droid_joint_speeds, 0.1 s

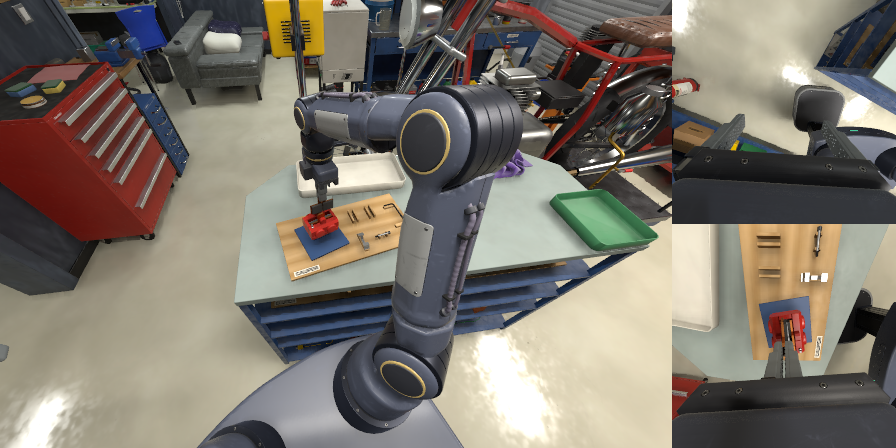R joints -25 22 -28 89 -11 71 97, 471 -245 188, 0 0 -100, -100 8 0, 3. L joints 12 -5 -1 93 -20 88 -13, 335 380 286, 0 0 -100, 0 -100 0, 110. Torso joints 530. Base. Head -30 51. Camera 38 -37 658, 54 -32 -78, -50 -87 0

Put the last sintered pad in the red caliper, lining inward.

[-0.05, 0.04, 0.01, -0.03, -0.05, 0.05, -0.02, 1.00, 0.00, 0.00, 0.00, 0.00, 0.00, 0.00, 0.00, 0.00, 0.000, 0.000, 0.000, 0.00, 0.00, 0.00]
